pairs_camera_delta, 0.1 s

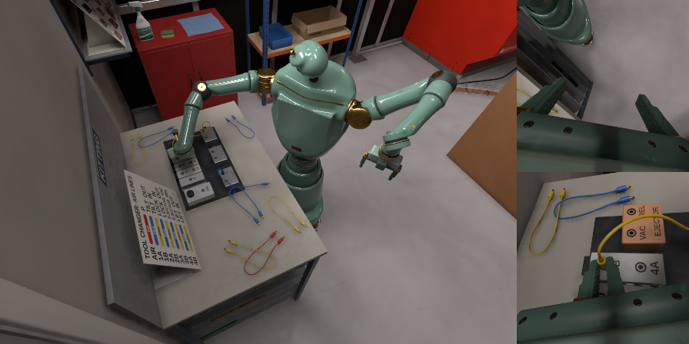R -435 -114 1459, -47 -4 88, 78 -49 39, 12. L 476 -6 1131, 4 49 87, 86 43 -28, 110. Base. Camera 2020, 0 -60 -80

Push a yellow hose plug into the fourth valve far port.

R: position x=-1 y=+5 z=+9 rotation rx=-0.2 ry=+0.5 rz=-0.4 grip=-12 | L: position x=-1 y=+0 z=+0 rotation rx=+0.0 ry=+0.1 rz=+0.0 | base forward=+0 left=+0 turn_left=+0.0
